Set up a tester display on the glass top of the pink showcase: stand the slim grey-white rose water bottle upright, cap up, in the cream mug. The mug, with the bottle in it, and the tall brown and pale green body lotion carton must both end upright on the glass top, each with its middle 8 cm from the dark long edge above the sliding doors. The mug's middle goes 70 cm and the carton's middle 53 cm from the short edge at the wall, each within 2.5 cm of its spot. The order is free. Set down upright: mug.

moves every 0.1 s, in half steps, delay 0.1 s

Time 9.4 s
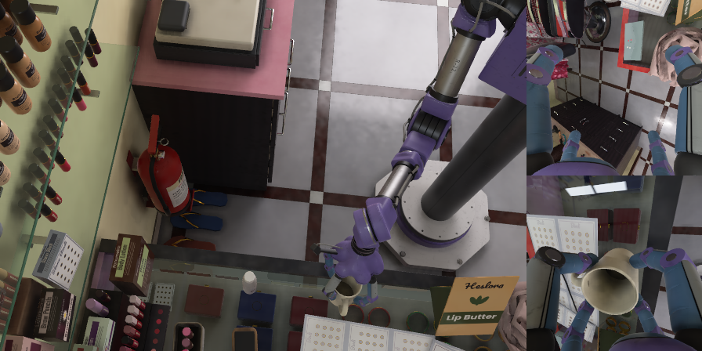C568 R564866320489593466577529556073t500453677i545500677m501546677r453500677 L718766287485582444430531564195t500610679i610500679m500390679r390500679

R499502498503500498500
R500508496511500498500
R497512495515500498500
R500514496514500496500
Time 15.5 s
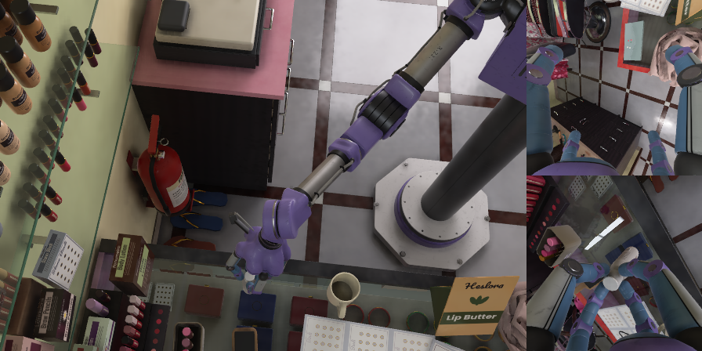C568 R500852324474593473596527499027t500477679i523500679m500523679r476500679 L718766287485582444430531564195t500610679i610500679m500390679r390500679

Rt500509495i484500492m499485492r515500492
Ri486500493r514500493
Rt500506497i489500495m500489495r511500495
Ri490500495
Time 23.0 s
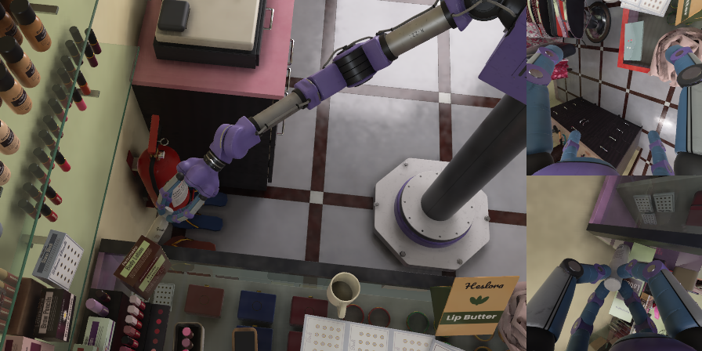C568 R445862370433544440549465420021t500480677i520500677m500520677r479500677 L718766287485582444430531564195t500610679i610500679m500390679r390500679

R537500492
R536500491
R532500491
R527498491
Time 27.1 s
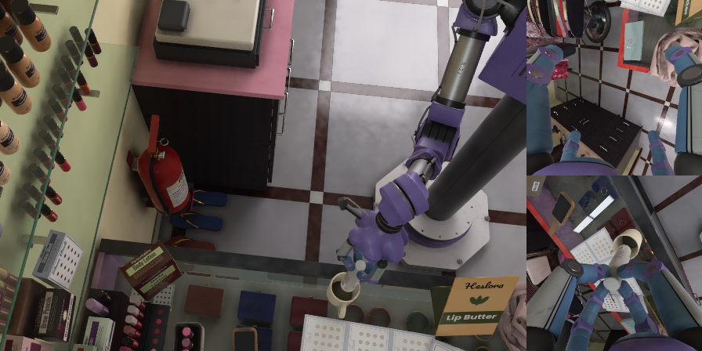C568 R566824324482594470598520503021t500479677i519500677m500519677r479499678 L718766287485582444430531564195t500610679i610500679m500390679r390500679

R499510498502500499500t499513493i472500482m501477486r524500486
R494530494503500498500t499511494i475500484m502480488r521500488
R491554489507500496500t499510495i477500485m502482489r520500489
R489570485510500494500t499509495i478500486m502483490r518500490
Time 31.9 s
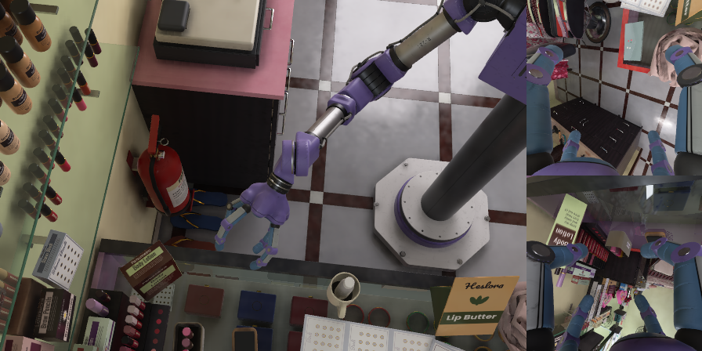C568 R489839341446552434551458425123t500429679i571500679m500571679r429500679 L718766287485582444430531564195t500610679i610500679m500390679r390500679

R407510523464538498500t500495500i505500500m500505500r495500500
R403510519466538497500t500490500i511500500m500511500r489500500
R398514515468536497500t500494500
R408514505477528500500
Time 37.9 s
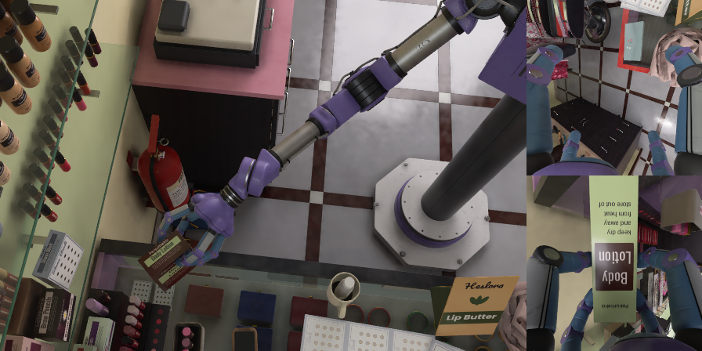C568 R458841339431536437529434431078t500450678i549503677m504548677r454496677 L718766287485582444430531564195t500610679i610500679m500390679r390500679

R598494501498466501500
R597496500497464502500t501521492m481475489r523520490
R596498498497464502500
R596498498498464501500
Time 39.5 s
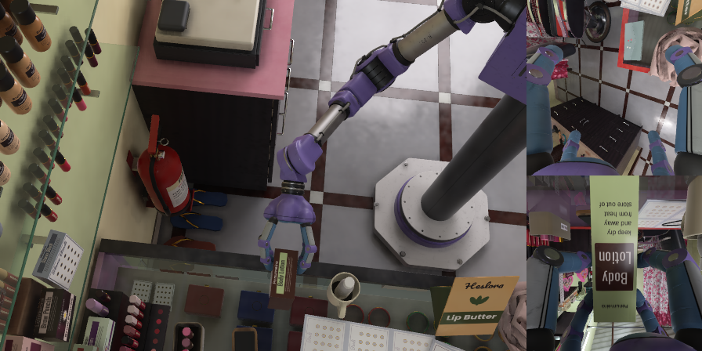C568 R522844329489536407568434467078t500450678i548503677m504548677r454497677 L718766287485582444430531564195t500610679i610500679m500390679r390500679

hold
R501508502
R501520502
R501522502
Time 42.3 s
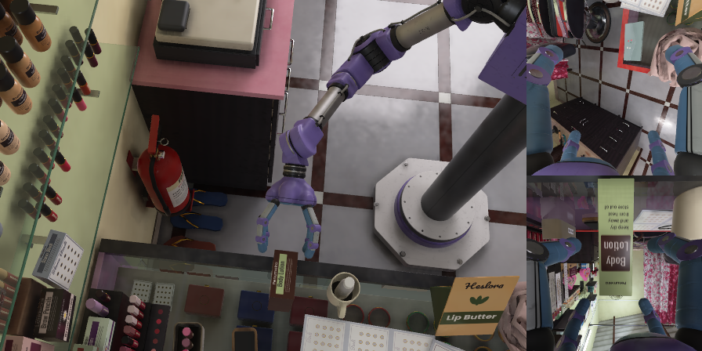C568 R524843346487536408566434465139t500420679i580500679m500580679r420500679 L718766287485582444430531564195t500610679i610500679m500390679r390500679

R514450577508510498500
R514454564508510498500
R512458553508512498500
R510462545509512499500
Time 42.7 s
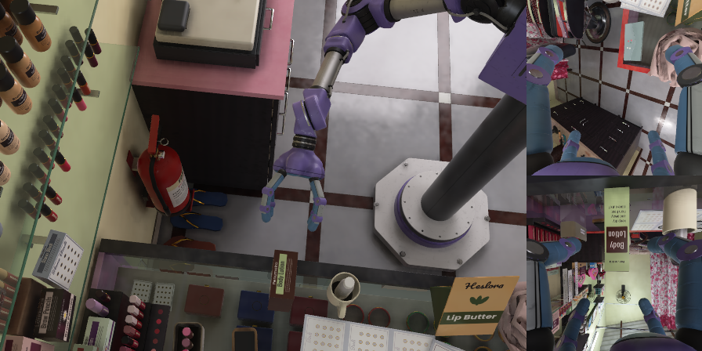C568 R526834360480542412562435455139t500420679i580500679m500580679r420500679 L718766287485582444430531564195t500610679i610500679m500390679r390500679

R509468536508508498500
R506474531506506499500
R506478527504506500500
R507486517
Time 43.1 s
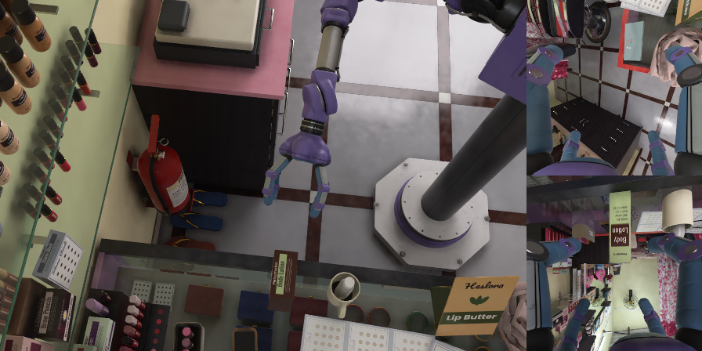C568 R527828368475546415559437449139t500420679i580500679m500580679r420500679 L718766287485582444430531564195t500610679i610500679m500390679r390500679

R503494505502502499500
R500500500
hold
hold
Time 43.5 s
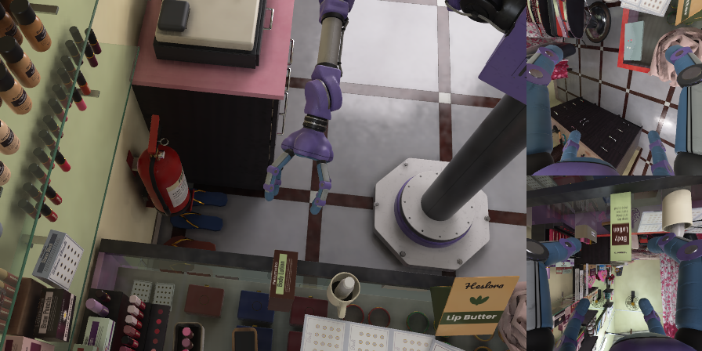C568 R528828368474547416558438448139t500420679i580500679m500580679r420500679 L718766287485582444430531564195t500610679i610500679m500390679r390500679

hold
hold
R499502503
hold
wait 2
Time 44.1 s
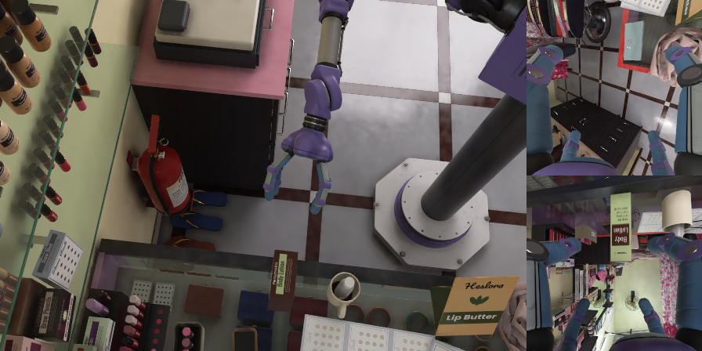C568 R528828369474547416558437448139t500420679i580500679m500580679r420500679 L718766287485582444430531564195t500610679i610500679m500390679r390500679

hold
hold
hold
hold
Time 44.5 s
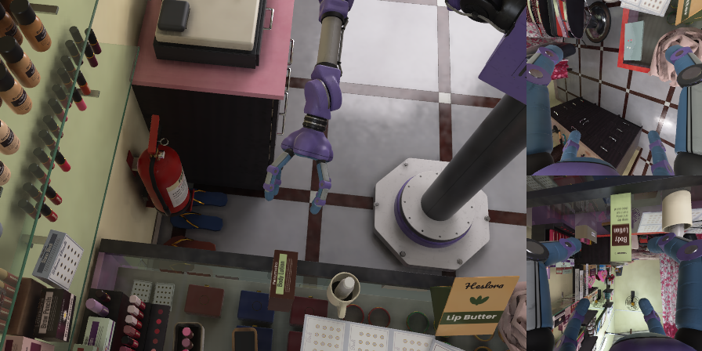C568 R528828369474547416558437448139t500420679i580500679m500580679r420500679 L718766287485582444430531564195t500610679i610500679m500390679r390500679

hold
hold
hold
hold
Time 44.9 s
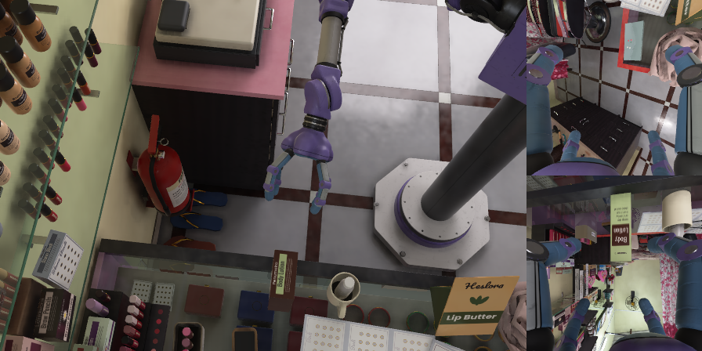C568 R528828369474547416558437448139t500420679i580500679m500580679r420500679 L718766287485582444430531564195t500610679i610500679m500390679r390500679

done
